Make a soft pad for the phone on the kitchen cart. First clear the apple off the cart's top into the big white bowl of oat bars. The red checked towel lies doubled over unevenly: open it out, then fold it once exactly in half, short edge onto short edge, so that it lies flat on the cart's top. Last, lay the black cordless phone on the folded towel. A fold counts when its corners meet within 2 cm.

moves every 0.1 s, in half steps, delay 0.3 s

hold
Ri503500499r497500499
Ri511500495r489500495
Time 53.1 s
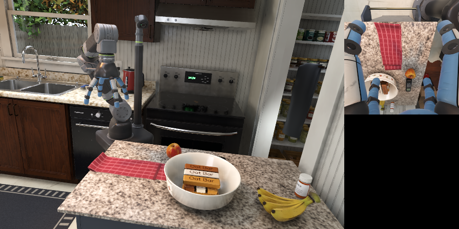C518 R437561481500600500579500561150t500414647i586500647m500586647r414500647e395533554

Ri517500491r483500491
Ri521500487r479500487
Ri517500489r483500489
Ri511500492r489500492
Ri507500494r493500494
hold
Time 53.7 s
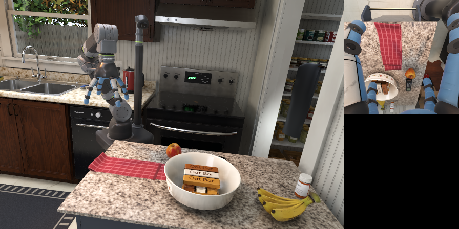C518 R437561481500600500579500561150t500414647i604500637m500586647r396500637e395533554

Rt500501500
R513506500500496500500t500506500m500494500
R531514503500490500500t500511500m500489500
R563526506500480500500t500511500m500489500
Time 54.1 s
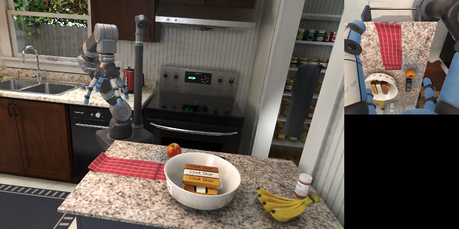C518 R437561481500600500579500561150t500414647i613500630m500586647r387500630e395533554

R590536508500470500500t500509500m500490500
R613546509500462500500t500507500m500489500
R626552509500458500500t500505500m500489500
R632554511500456500500t500505500m500490500
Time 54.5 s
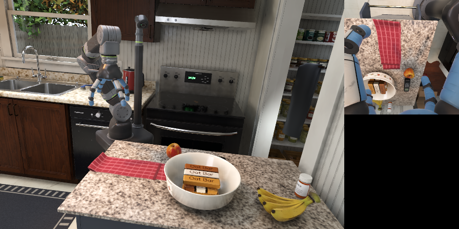C518 R442563481500600500575500566133t500426647i614500629m500574647r386500629e397533553

R633554510500456500500t500506500m500496500
R634556511498456499500t500507500m500496500
R634556511500456497500t500508500m500496500
R634556511500456497500t500505500i499500502m500485499r501500502
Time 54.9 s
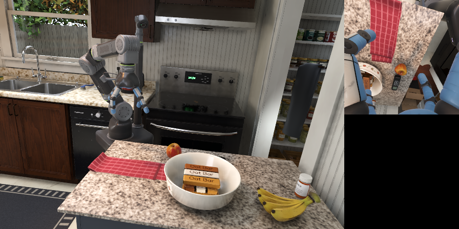C518 R461571483499600500559500581113t500433647i614500629m500562647r386500629e403534546

R634556511500456500500t500498500i501500500m500499500r499500500
R632560511498454499500t500501500m500501500
R624568510498454499500m500505500
R610578509498464499500
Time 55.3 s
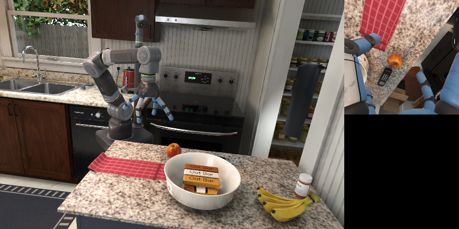C518 R482580484500600500538500593096t500441647i614500629m500553647r386500629e412536536

R592586509500478500500
R570584507
R549574504e524526468
R529554503
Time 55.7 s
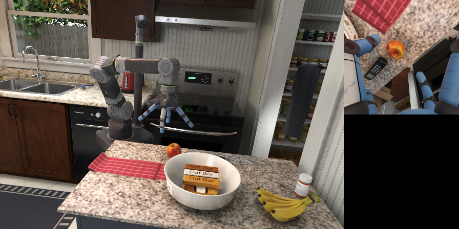C518 R501591486500600500516500599100t500442647i614500630m500557647r386500630e422541527

R514530502
hold
hold
hold
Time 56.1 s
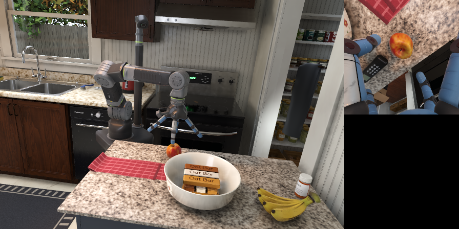C518 R509602486499600500513500599100t500442647i614500630m500558647r386500630e426544523

hold
R500522503500498497500
R499546504
R499566504
R497572503
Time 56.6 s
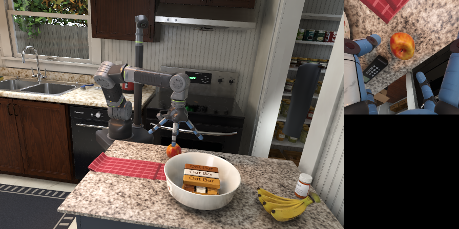C518 R509603486500600500513500599100t500442647i614500630m500558647r386500630e426544523

R499570502
R499562502
R499544502
hold
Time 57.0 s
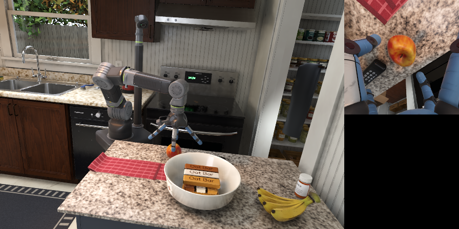C518 R509612487501600500513500599100t500442647i614500630m500558647r386500630e424546521

hold
hold
hold
hold
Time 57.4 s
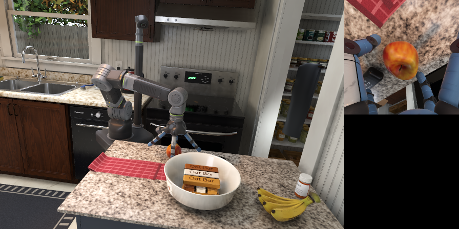C518 R509619487501600500513500599100t500442647i614500630m500558647r386500630e424547520

Rt500505500m500495500
Rt500511500m500489500
Rt500511500m500488500
Rt500511500m500488500
Rt500499500m500488500
Rm500488500
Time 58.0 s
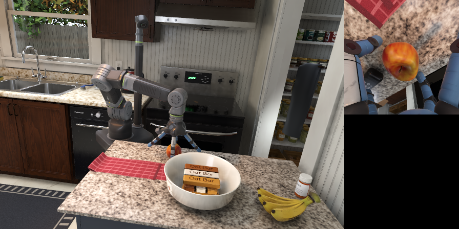C518 R509619487501600500513500599086t500449647i614500630m500551647r386500630e424547520

Rt500505499m500497499
Rt500512498i498500501m500494498r502500501
Rt500515497i495500504m500490496r505500504
Rt500512497i493500506m500484495r507500506
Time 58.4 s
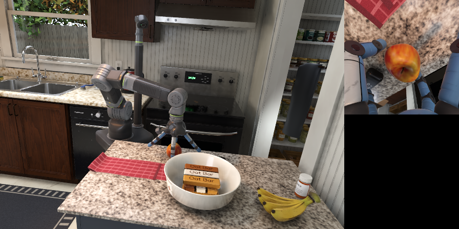C518 R509619487501600500513500599071t500451647i614500630m500538647r386500630e424547520

Rt500512498i494500505m500482495r506500505
Ri496500503m500482495r504500503
Ri496500503r504500503
Rm500484495
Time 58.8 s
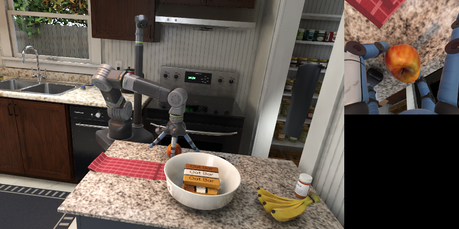C518 R509619487501600500513500599066t500458646i606500636m500539646r394500636e424547520

hold
hold
R501478496500500497500
R501452490500500494500
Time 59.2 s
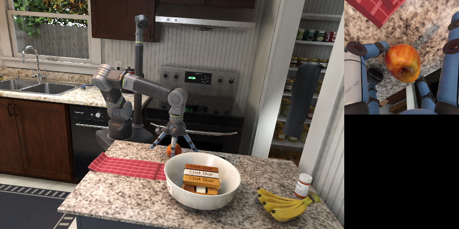C518 R509619487501600500513500599065t500458647i602500639m500539646r398500639e424547520

R500418479498500490500
R500394466496500486500
R499384445496500483500e488496505
R499388423495500481500
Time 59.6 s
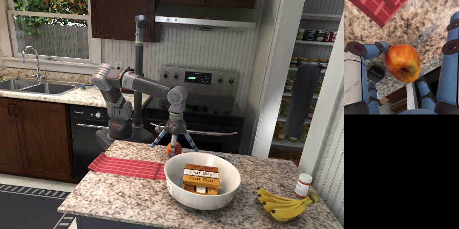C518 R509614486503600500513500599065t500458647i602500640m500539646r398500640e423546521

R498408399495500478500
R498430381495500478500
R497454367494500479500
R498474360495500481500
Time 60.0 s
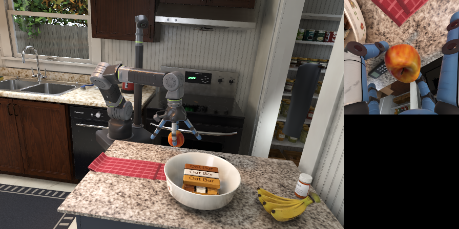C518 R510596475513599497513501599065t500458647i602500640m501539646r398500640e422546521

R499486358494500482500
R499496355494502482500i499500501m498484496r501500501
R499504364494502482500
R499514377496502483500
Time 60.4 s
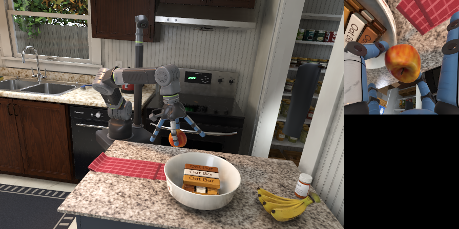C518 R510590454524597495513502599065t500458647i602500640m501539646r398500640e427553514

R499530411
R499540445t500511497m500483495
R501534474
hold
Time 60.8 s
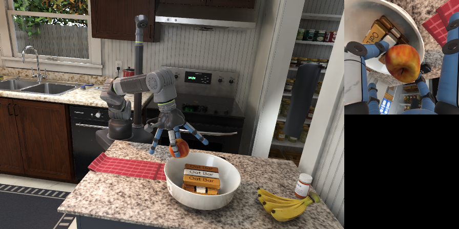C518 R510592434533594493513502599065t500458647i601500640m499539646r399500640e439563508

hold
R498502499
hold
hold
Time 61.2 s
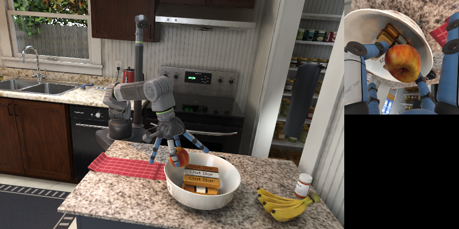C518 R510596431533594493514503599065t500458647i601500640m500539646r399500640e439565507

R499516502
R499534502498500499500
R497548500
R497552500
R500546500
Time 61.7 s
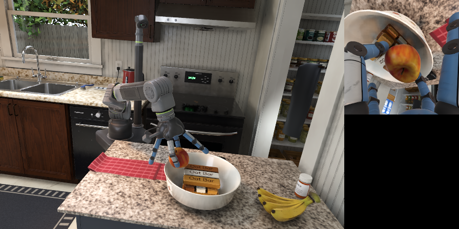C518 R510597431533594492514503599065t500458647i601500640m500539646r399500640e437565507

R503540500
R504534501
R506530500
R501520498
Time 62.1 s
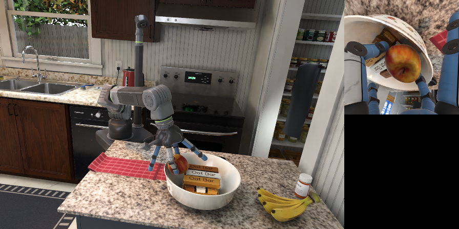C518 R510605431534594492514503599065t500458647i601500640m500539646r399500640e432567506

R501512498
hold
hold
hold
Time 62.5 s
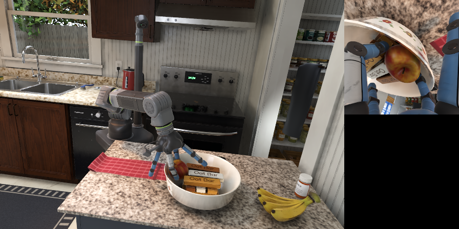C518 R510609431534594492514504599065t500458647i601500640m500539646r399500640e431568505

hold
Rt500506499m500492498
Rt500501500m500499500
Rt500499500m500501500
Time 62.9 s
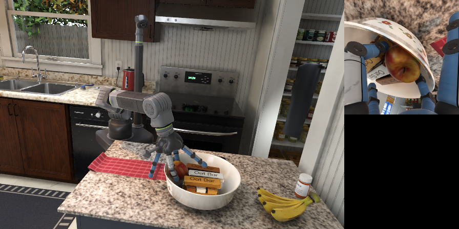C518 R510610431534594492514504599065t500458647i601500640m500539646r399500640e431568505

Rt500498500m500501500
Rt500498500m500501500
Rt500497500m500502500
Rt500492500i506500496m500510500r494500496
Rt500493500i510500493m500509500r490500493
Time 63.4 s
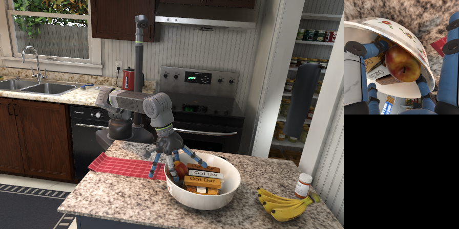C518 R510610431534594492514504599070t500456647i601500640m500542647r399500640e431568505

Rt500496500i510500492r490500492
Ri508500493r492500493
Ri507500494r493500494
Ri507500494r493500494
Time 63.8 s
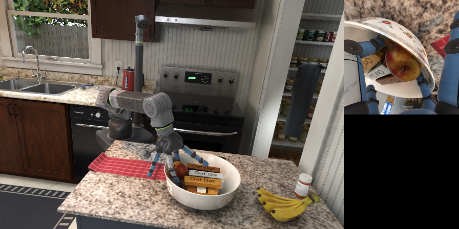C518 R510610431534594492514504599085t500449647i607500636m500549647r393500636e431568505

hold
Ri503500497r497500497
hold
Ri501500499r499500499
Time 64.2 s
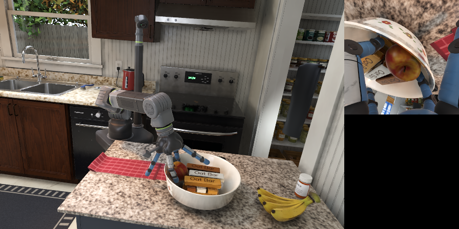C518 R510610431534594492514504599086t500449647i613500631m500551647r387500631e431568505

Ri503500497r497500497
R496490502497492503500t500506500i503500498m500494500r497500498
R487470503495480506500t500511500m500489500
R478452505492468509500t500512500m500488500
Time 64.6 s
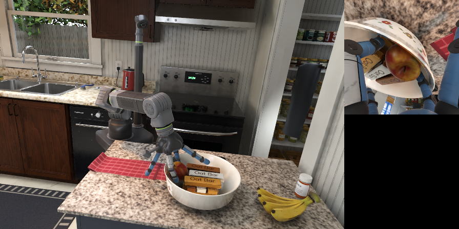C518 R510610431534594492514504599086t500449647i612500631m500551647r388500631e431568505

R470442508491460511500t500502500m500498500
R467444514491454514500t500506499i499500501m500493499r501500501
R466450521493452515500t500503500i501500500m500497500r499500500
R466462529494452516500t500505500m500495500
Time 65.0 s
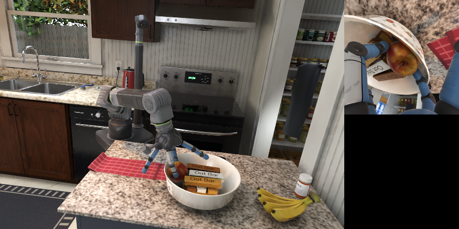C518 R507604432531595493500507600065t500460647i614500629m500541647r386500629e433566506

R463474534494452516500t500503499i499500500m500496499r501500500
R462484539494450516500t500508498i497500503m500489497r503500503
R463492544496450517500t500502500i501500499m500498500r499500499
R463498547496450517500t500499501i504500496m500502501r496500496
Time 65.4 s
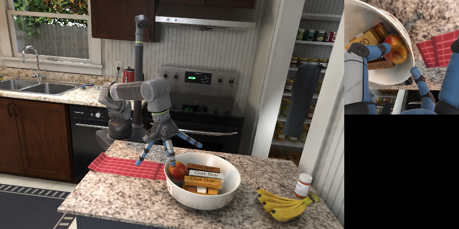C518 R502597435525597497474510596057t500464647i614500630m500536646r386500630e433564507

R460500550496450517500i504500497r496500497
R460502550497450516500i503500497r497500497
R462504552497450516500t500499500
R463506550497452516500i501500499r499500499
